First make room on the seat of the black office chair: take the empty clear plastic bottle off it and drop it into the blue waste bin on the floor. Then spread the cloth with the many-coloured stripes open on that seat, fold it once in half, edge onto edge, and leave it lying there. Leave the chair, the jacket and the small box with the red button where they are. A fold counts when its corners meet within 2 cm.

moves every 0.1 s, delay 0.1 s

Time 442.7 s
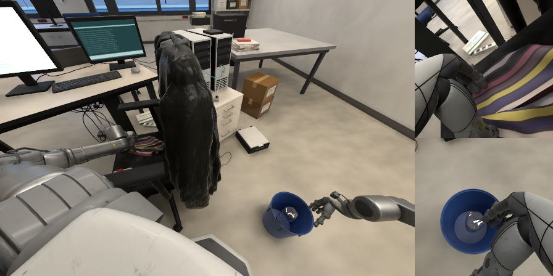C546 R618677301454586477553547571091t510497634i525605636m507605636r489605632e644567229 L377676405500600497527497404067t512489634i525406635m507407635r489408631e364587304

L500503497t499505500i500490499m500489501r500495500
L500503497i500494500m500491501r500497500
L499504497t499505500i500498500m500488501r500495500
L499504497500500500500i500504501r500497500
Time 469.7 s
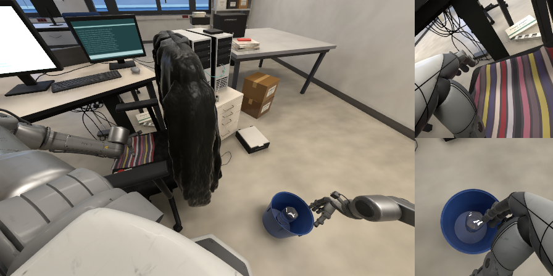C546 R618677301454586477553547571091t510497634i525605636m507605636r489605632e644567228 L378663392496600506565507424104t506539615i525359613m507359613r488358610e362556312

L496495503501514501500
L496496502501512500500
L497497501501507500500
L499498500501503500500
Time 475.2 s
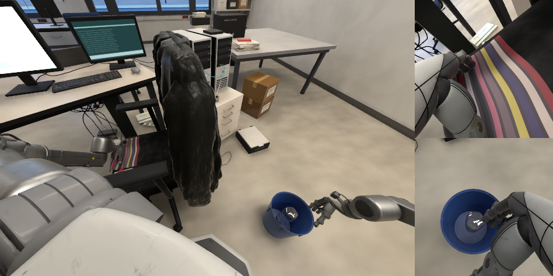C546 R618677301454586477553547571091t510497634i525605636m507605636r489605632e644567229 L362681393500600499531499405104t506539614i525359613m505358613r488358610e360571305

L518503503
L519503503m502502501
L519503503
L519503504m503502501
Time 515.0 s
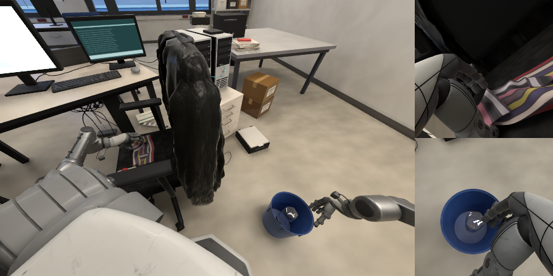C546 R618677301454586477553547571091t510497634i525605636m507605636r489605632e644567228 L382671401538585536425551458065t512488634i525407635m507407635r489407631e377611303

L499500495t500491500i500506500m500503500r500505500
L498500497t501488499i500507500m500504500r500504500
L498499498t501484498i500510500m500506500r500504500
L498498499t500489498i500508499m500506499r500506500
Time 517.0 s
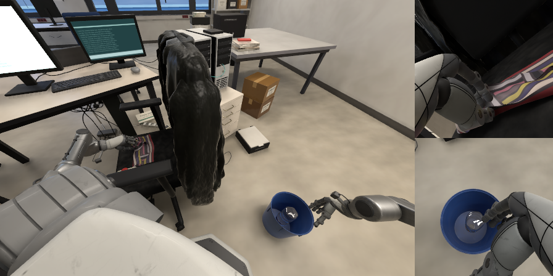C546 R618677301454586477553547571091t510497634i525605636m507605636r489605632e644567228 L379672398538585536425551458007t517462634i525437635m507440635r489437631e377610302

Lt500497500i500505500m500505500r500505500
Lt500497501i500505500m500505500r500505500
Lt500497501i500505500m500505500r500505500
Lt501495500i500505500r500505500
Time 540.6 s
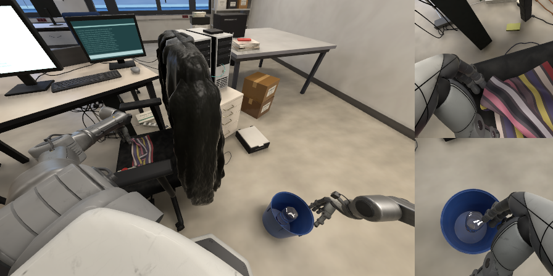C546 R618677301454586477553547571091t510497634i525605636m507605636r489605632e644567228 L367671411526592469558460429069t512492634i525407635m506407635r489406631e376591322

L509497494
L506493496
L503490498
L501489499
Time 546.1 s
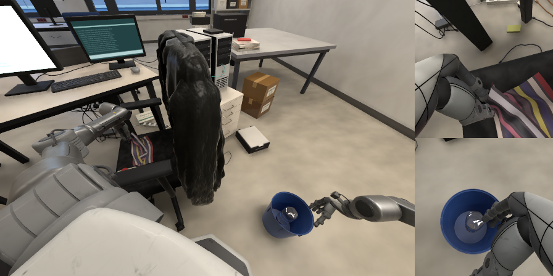C546 R618677301454586477553547571091t510497634i525605636m507605636r489605632e644567228 L367667414526591468559459430000t517460636i525446636m506446636r489448632e378589326

Lt503478492
Lt503478492
Lt503478492
Lt503478492
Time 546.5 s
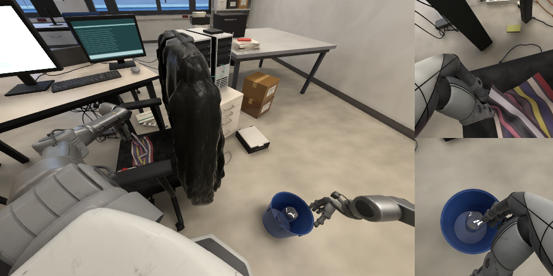C546 R618677301454586477553547571091t510497634i525605636m507605636r489605632e644567228 L367667414526591468559459430000t517460636i525446636m506446636r489448632e378589326

Lt503478492
Lt503478492
Lt503478492
Lt503478492
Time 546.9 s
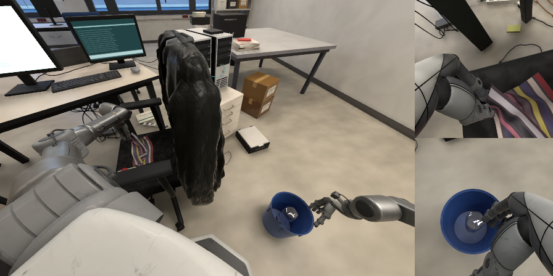C546 R618677301454586477553547571091t510497634i525605636m507605636r489605632e644567228 L367667414526591468559459430000t517459636i525446636m506446636r489448632e378589326

Lt503478492
Lt503478492
Lt503478492
Lt503478492
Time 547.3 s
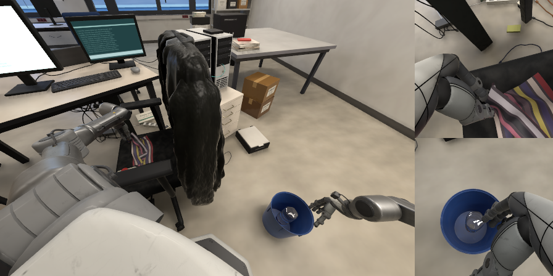C546 R618677301454586477553547571091t510497634i525605636m507605636r489605632e644567228 L367667414526591468559459430000t517459636i525446636m506446636r489448632e378589326

Lt503478492
Lt503478492
Lt503478492
Lt503478492
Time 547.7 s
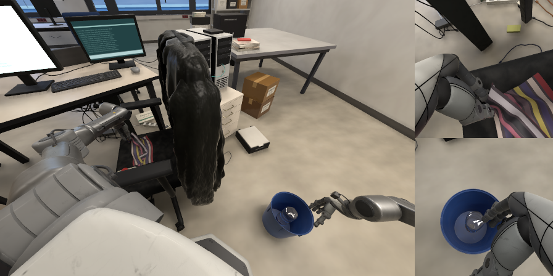C546 R618677301454586477553547571091t510497634i525605636m507605636r489605632e644567228 L367667414526591468559459430000t517459636i525446636m506446636r489448632e378589326

Lt503478492
Lt503478492
Lt503478492
Lt503478492
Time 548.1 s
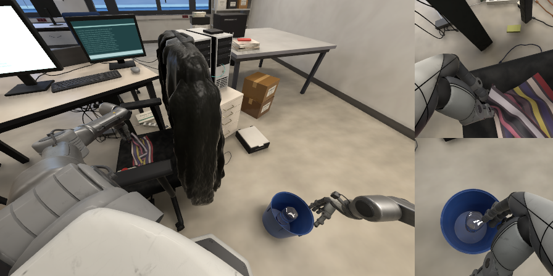C546 R618677301454586477553547571091t510497634i525605636m507605636r489605632e644567228 L367667414526591468559459430000t517459636i525446636m506446636r489448632e378589326

Lt503478492
L500496499502501500500t503478492
L500492500504503502500t503478492
L500489500506505504500t503478492
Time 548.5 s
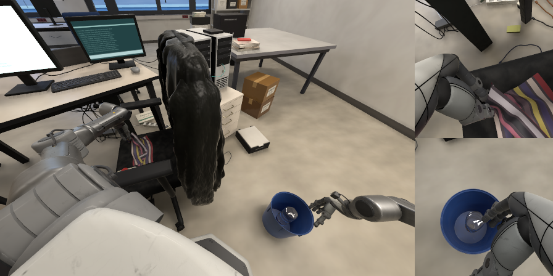C546 R618677300454586477553547571091t510497634i525605636m507605636r489605632e644567228 L367667414526591469558460430000t517459636i525446636m506446636r489448632e378589325

L501487500508507505500t503478492
L501486500509507505500t503478492
L500486500509507505500t503478492
L500487500508507505500t503478492
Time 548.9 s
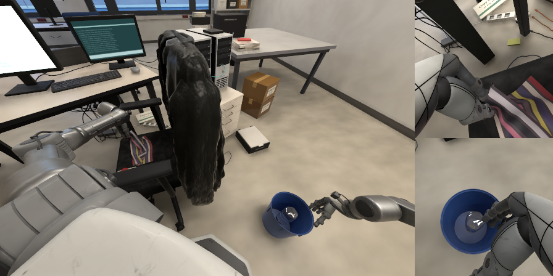C546 R618677301454586477553547571091t510497634i525605636m507605636r489605632e644567228 L366662415516596477554472421000t517459636i525445636m506446636r489448632e372586319

L500488500508507505500t503478492
L500488500508508504500t503478492
L500489500509508504500t503478492
L500490500509508504500t503478492
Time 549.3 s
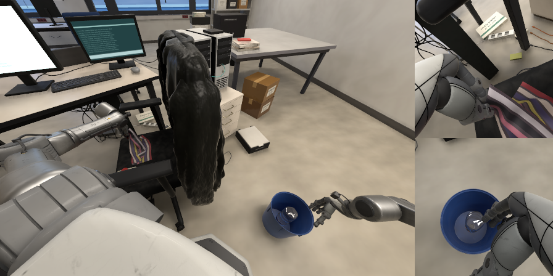C546 R618677301454586477553547571091t510497634i525605636m507605636r489605632e644567228 L366657416507599488546486412000t517459635i525445636m506446636r489448632e367583313

L500490499508508503500t503478492
L500491499508508503500t503478492
L500492500508507503500t503478492
L500494500505505502500t503478492
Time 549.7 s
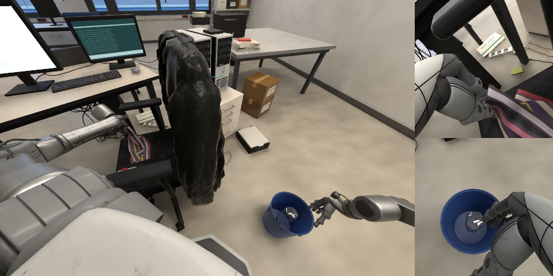C546 R618677301454586477553547571091t510497634i525605636m507605636r489605632e644567228 L366653417500600500535500406000t517459635i525445636m506446636r489448632e364582307

Lt503478492
L500498499501501500500t503478492
Lt503478492
Lt503478492
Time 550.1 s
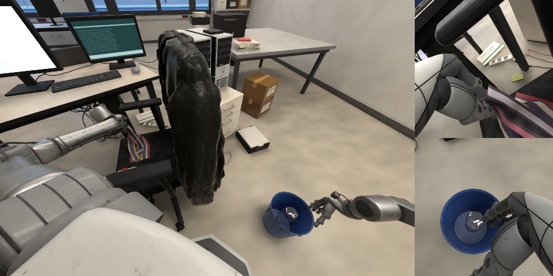C546 R618677301454586477553547571091t510497634i525605636m507605636r489605632e644567228 L366652418499600505530505405000t517459635i525445636m506446636r489448632e363582304

Lt503478492
Lt503478492
Lt503478492
Lt503478492
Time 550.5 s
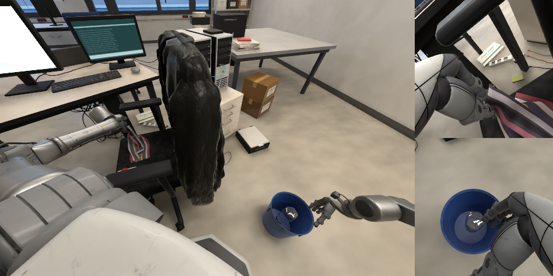C546 R618677301454586477553547571091t510497634i525605636m507605636r489605632e644567228 L366652418499600505530505405000t517459635i525445636m506446636r489448632e363582304

Lt503478492
Lt503478492
Lt503478492
Lt503478492
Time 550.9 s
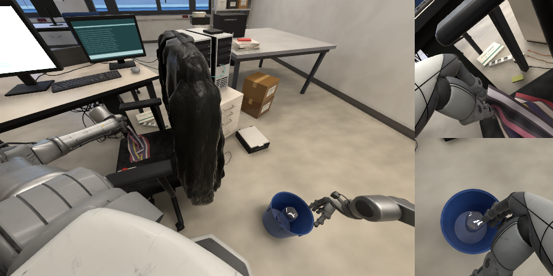C546 R618677301454586477553547571091t510497634i525605636m507605636r489605632e644567228 L366652418499600505530505405000t517459635i525445636m506446636r489448632e363582304

Lt503478492
Lt503478492
Lt503478492
Lt503478492
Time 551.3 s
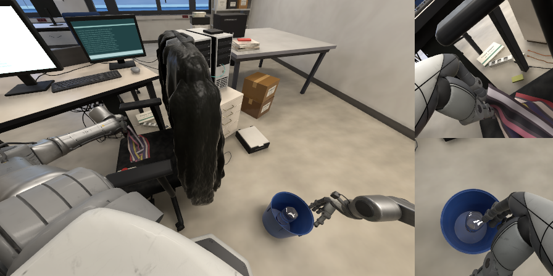C546 R618677301454586477553547571091t510497634i525605636m507605636r489605632e644567228 L366652418499600505530505405000t517459635i525445636m506446636r489448632e363582304

Lt503478492
Lt503478492
Lt503478492
Lt503478492
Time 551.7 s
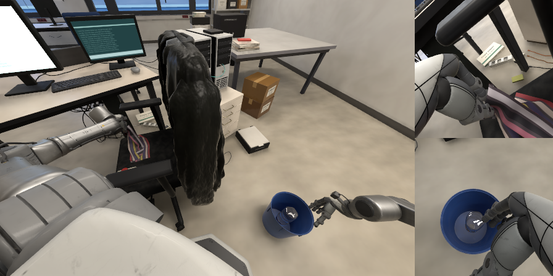C546 R618677301454586477553547571091t510497634i525605636m507605636r489605632e644567228 L366652418499600505530505405000t517459635i525445636m506446636r489448632e363582304

Lt503478492
Lt503478492
Lt503478492
Lt503478492
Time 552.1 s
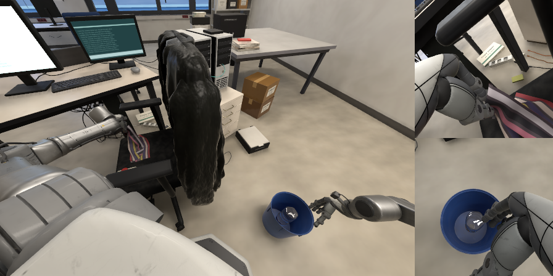C546 R618677301454586477553547571091t510497634i525605636m507605636r489605632e644567228 L366652418499600505530505405000t517459635i525445636m506446636r489448632e363582304

Lt503478492
Lt503478492
Lt503478492
Lt503478492
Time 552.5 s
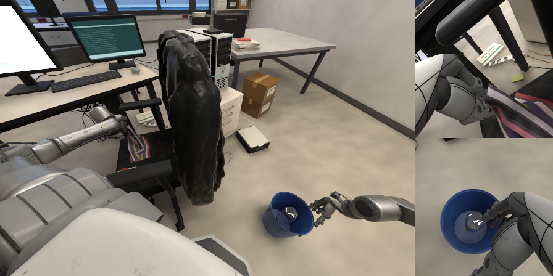C546 R618677301454586477553547571091t510497634i525605636m507605636r489605632e644567228 L366652418499600505530505405000t517459635i525445636m506446636r489448632e363582304

Lt503478492
Lt503478492
Lt503478492
Lt503478492
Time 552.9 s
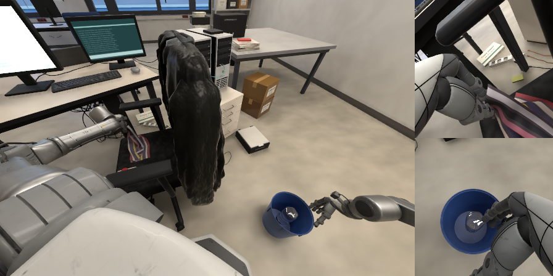C546 R618677301454586477553547571091t510497634i525605636m507605636r489605632e644567228 L366652418499600505530505405000t517459635i525445636m506446636r489448632e363582304

Lt503478492
Lt503478492
Lt503478492
Lt503478492
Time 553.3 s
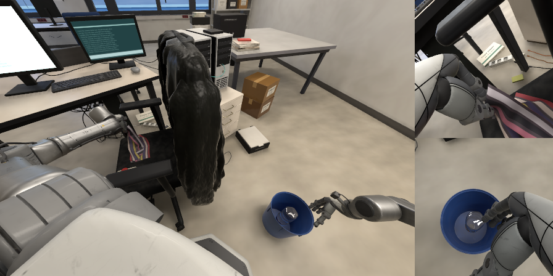C546 R618677301454586477553547571091t510497634i525605636m507605636r489605632e644567228 L366652418499600505530505405000t517459635i525445636m506446636r489448632e363582304

Lt503478492
Lt503478492
Lt503478492
Lt503478492
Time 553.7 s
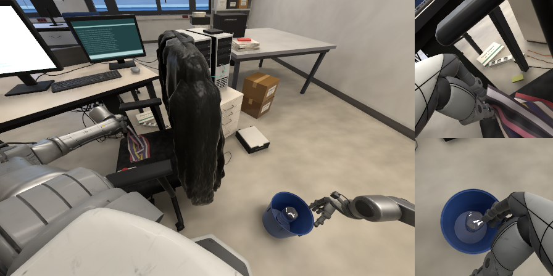C546 R618677301454586477553547571091t510497634i525605636m507605636r489605632e644567228 L366652418499600505530505405000t517459635i525445636m506446636r489448632e363582304

Lt503478492
Lt503478492
Lt503478492
Lt503478492
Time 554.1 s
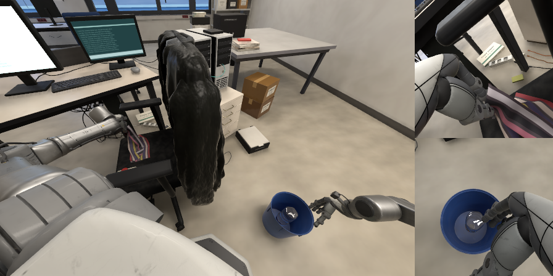C546 R618677301454586477553547571091t510497634i525605636m507605636r489605632e644567228 L366652418499600505530505405000t517459635i525445636m506446636r489448632e363582304

Lt503478492
Lt503478492
Lt503478492
Lt503478492
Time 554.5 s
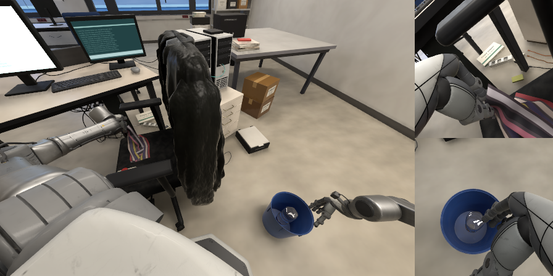C546 R618677301454586477553547571091t510497634i525605636m507605636r489605632e644567228 L366652418499600505530505405000t517459635i525445636m506446636r489448632e363582304

Lt503478492
Lt503478492
Lt503478492
Lt503478492
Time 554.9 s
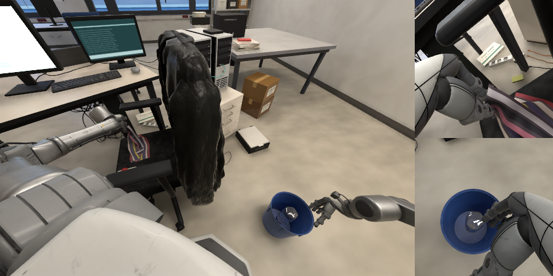C546 R618677301454586477553547571091t510497634i525605636m507605636r489605632e644567228 L366652418499600505530505405000t517459635i525445636m506446636r489448632e363582304

Lt503478492
Lt503478492
Lt503478492
Lt503478492
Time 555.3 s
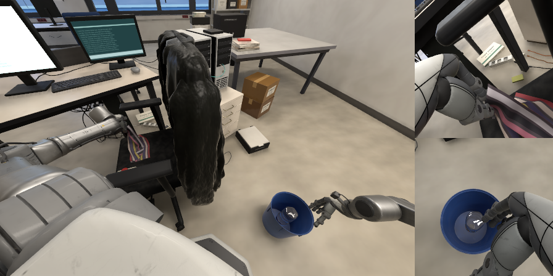C546 R618677301454586477553547571091t510497634i525605636m507605636r489605632e644567228 L366652418499600505530505405000t517459635i525445636m506446636r489448632e363582304

Lt503478492
Lt503478492
Lt503478492
Lt503478492
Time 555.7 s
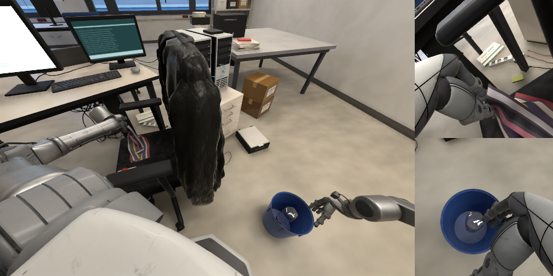C546 R618677301454586477553547571091t510497634i525605636m507605636r489605632e644567228 L366652418499600505530505405000t517459635i525445636m506446636r489448632e363582304

Lt503478492
Lt503478492
Lt503478492
Lt503478492
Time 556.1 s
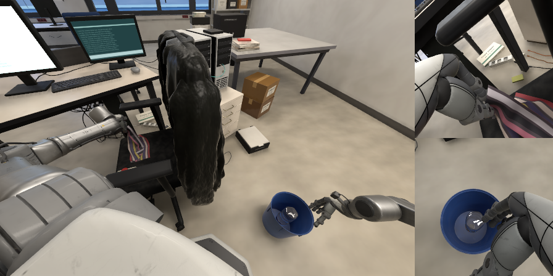C546 R618677301454586477553547571091t510497634i525605636m507605636r489605632e644567228 L366652418499600505530505405000t517459635i525445636m506446636r489448632e363582304

Lt503478492
Lt503478492
Lt503478492
Lt503478492
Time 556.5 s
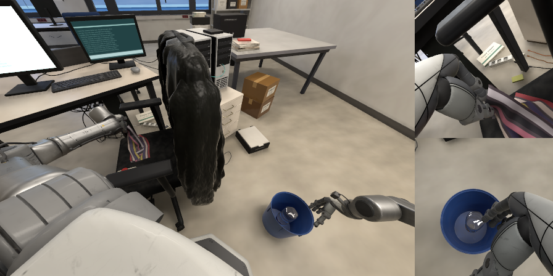C546 R618677301454586477553547571091t510497634i525605636m507605636r489605632e644567228 L366652418499600505530505405000t517459635i525445636m506446636r489448632e363582304

Lt503478492
Lt503478492
Lt503478492
Lt503478492
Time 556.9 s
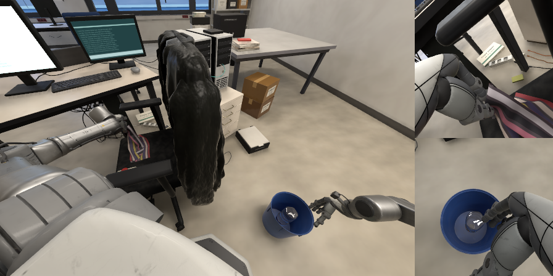C546 R618677301454586477553547571091t510497634i525605636m507605636r489605632e644567228 L366652418499600505530505405000t517459635i525445636m506446636r489448632e363582304

Lt503478492
Lt503478492
Lt503478492
Lt503478492
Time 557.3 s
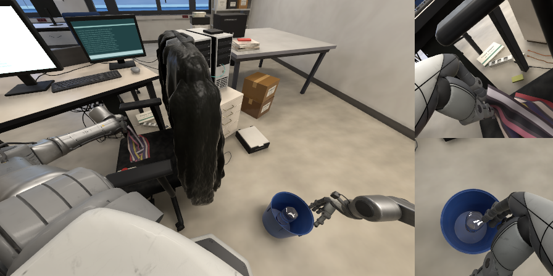C546 R618677301454586477553547571091t510497634i525605636m507605636r489605632e644567228 L366652418499600505530505405000t517459635i525445636m506446636r489448632e363582304

Lt503478492
Lt503478492
Lt503478492
Lt503478492
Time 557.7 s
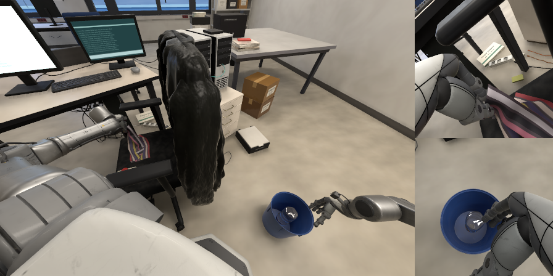C546 R618677301454586477553547571091t510497634i525605636m507605636r489605632e644567228 L366652418499600505530505405000t517459635i525445636m506446636r489448632e363582304

Lt503478492
Lt503478492
Lt503478492
Lt503478492
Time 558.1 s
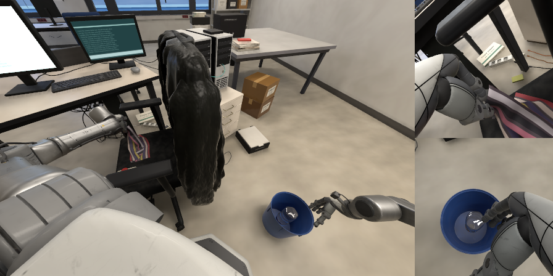C546 R618677301454586477553547571091t510497634i525605636m507605636r489605632e644567228 L366652418499600505530505405000t517459635i525445636m506446636r489448632e363582304

Lt503478492
Lt503478492
Lt503478492
Lt503478492
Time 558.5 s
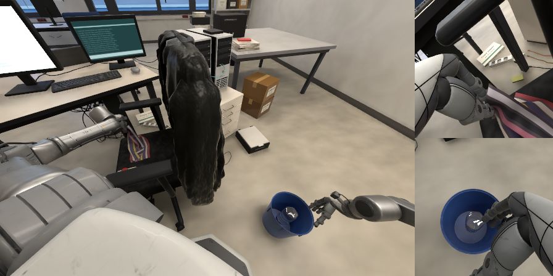C546 R618677301454586477553547571091t510497634i525605636m507605636r489605632e644567228 L366652418499600505530505405000t517459635i525445636m506446636r489448632e363582304

Lt503478492
Lt503478492
Lt503478492
Lt503478492
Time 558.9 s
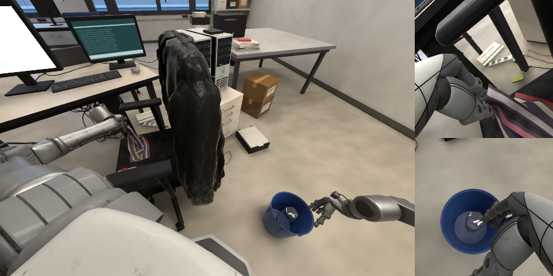C546 R618677301454586477553547571091t510497634i525605636m507605636r489605632e644567228 L366652418499600505530505405000t517459635i525445636m506446636r489448632e363582304

Lt503478492
Lt503478492
Lt503478492
Lt503478492
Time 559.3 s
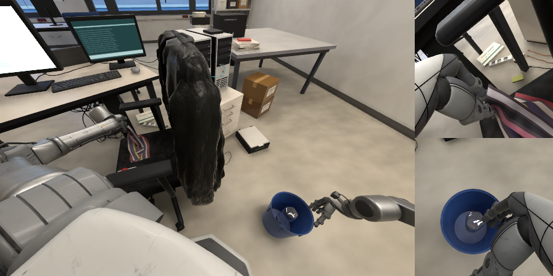C546 R618677301454586477553547571091t510497634i525605636m507605636r489605632e644567228 L366652418499600505530505405000t517459635i525445636m506446636r489448632e363582304

Lt503478492
Lt503478492
Lt503478492
Lt503478492
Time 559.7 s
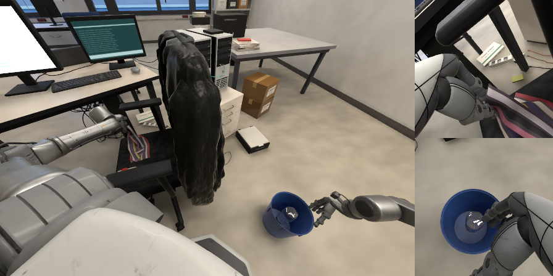C546 R618677301454586477553547571091t510497634i525605636m507605636r489605632e644567228 L366652418499600505530505405000t517459635i525445636m506446636r489448632e363582304

Lt503478492
Lt503478492
Lt503478492
Lt503478492
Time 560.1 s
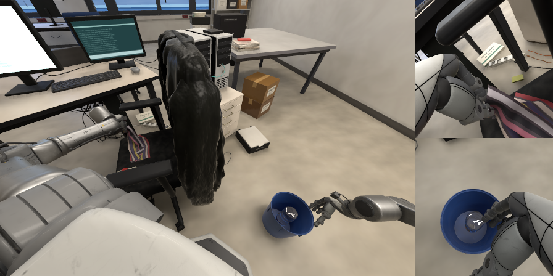C546 R618677301454586477553547571091t510497634i525605636m507605636r489605632e644567228 L366652418499600505530505405000t517459635i525445636m506446636r489448632e363582304

Lt503478492
Lt503478492
Lt503478492
Lt503478492
